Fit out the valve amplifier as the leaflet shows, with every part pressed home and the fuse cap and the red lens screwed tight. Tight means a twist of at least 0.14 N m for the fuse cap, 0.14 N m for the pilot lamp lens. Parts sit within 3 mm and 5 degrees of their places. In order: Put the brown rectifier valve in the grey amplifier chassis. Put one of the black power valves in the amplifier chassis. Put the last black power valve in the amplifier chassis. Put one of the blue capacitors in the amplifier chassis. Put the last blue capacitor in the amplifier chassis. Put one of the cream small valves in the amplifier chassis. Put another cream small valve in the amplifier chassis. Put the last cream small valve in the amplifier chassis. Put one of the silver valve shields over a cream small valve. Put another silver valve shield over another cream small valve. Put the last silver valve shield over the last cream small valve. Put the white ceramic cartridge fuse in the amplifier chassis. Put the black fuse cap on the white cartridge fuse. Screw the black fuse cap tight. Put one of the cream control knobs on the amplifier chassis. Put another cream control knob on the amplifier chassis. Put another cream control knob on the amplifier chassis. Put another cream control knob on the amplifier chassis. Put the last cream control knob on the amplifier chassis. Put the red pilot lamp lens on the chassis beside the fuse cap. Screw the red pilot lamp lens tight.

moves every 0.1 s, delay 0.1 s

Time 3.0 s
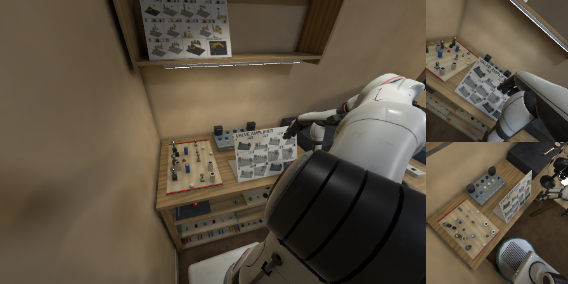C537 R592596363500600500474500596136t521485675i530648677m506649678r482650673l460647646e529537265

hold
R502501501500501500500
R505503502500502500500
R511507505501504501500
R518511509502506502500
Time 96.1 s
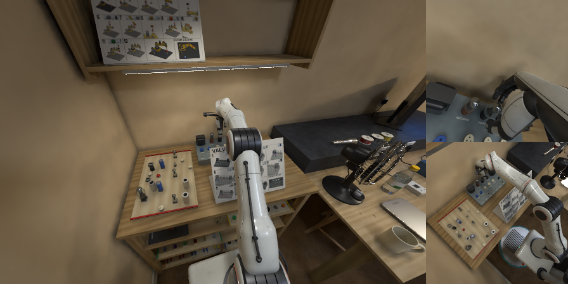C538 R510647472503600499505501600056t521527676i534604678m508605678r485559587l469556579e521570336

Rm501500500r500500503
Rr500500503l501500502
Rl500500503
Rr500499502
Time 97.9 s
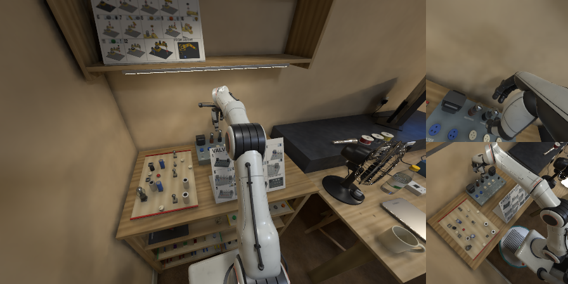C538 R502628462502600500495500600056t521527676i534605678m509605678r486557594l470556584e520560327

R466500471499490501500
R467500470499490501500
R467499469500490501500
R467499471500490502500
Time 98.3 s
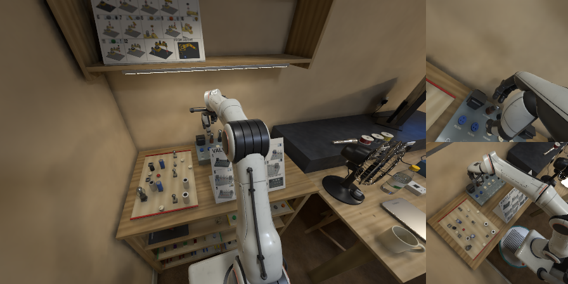C538 R487629450502600501479500598056t521527676i534605678m509605678r486557594l470556584e518553317

R466500471499490502500
R467500471499490501500
R467500470499489501500
R469500469499489501500
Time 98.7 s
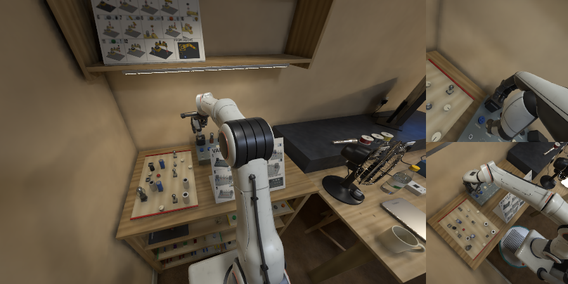C538 R472629438501600501465499594056t521527676i534605678m509605678r486557594l470556584e516548310

R471501468499489501500
R473502466499488501500
R475502465499487501500
R475502464499488501500
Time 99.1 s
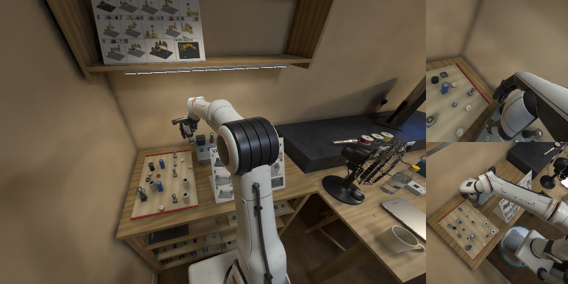C538 R460630426501600501452499587056t521527676i534605678m509605678r486557594l470556584e515544302

R475502464499488501500
R475503464499487500500
R475503465499487500500
R475503465499488501500
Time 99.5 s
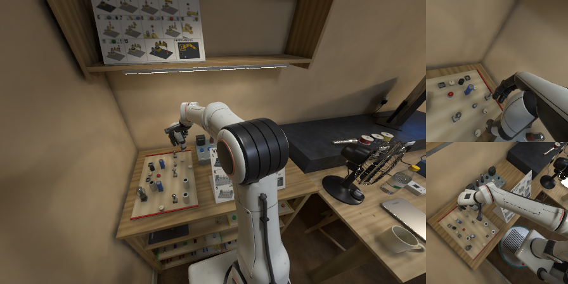C538 R448631409501600502434499575056t521527676i534605678m509605678r486557594l470556584e514542295

R475502464499488501500
R475501464499487501500
R475501464499487501500
R475502464499487500500
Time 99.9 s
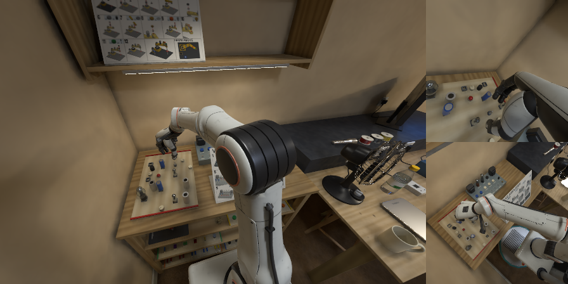C538 R436633393500600502421499561056t521527676i534605678m509605678r486557594l470556584e514540290

R474502464499487500500
R474502465499488501500
R475502466499488501500
R475502465499487501500
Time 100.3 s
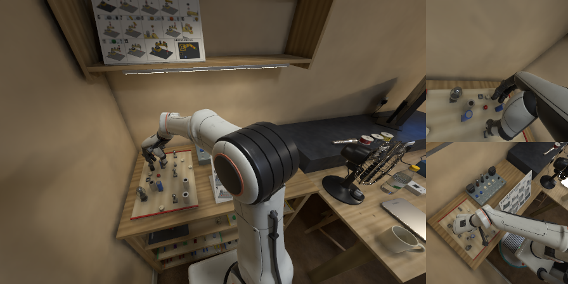C538 R425634378500600502411499545056t521527676i534605678m509605678r486557594l470556584e513539287

R476504464499487501500
R477508466499488501500
R478513470499488501500
R481519476499489500500
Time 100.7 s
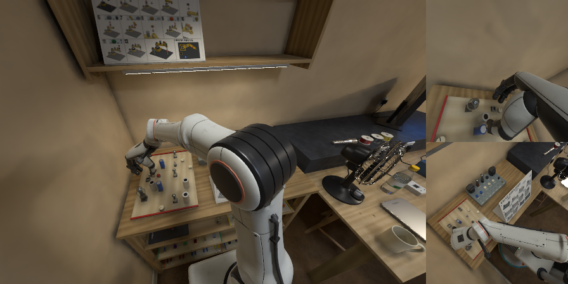C538 R414636363500600502404499527056t521527676i534605678m509605678r486557594l470556584e511539285

R486521482499490500500
R491516488499493501500
R496509493499496501500
R499504497
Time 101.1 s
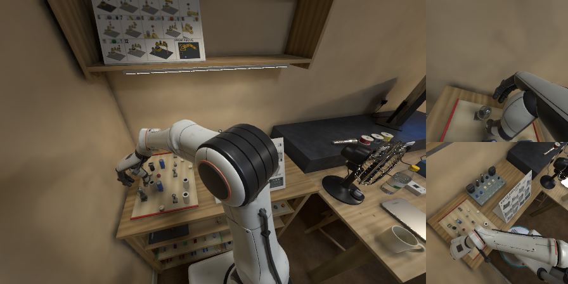C538 R407644355501600501401500514056t521527676i534605678m509605678r486557594l470556584e507541287

hold
hold
hold
hold
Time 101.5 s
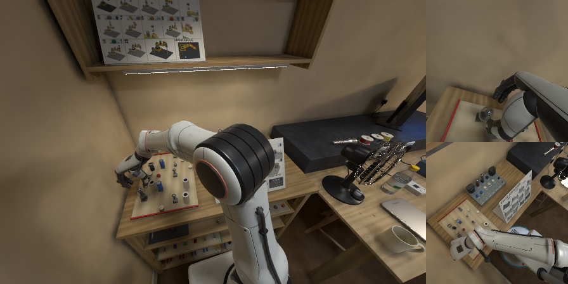C538 R406646354500600501401500512056t521527676i534605678m509605678r486557594l470556584e506541288

hold
hold
R502499500
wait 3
R501501499
R501504499
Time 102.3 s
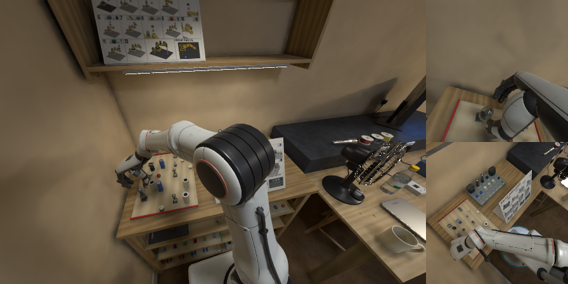C538 R406646354500600501401500512056t521527676i534605678m509605678r486557594l470556584e506541288

R501508499
R501512499
R501517499
R502520500
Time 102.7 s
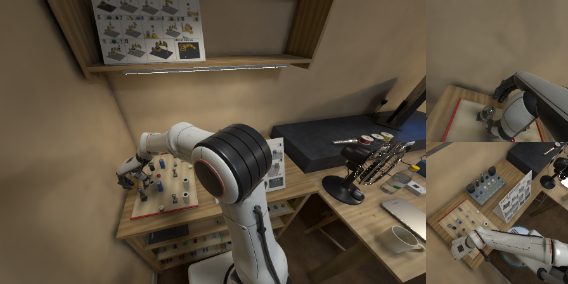C538 R406649354500600500401500512056t521527676i534605678m509605678r486557594l470556584e505541289

R502519499
R502514499
R501509499
R501505500
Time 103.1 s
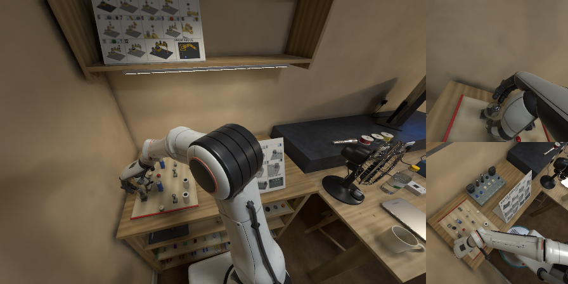C538 R407658354500600500401500512056t521527676i534605678m509605678r486557594l470556584e503543291

R501502499
hold
hold
hold
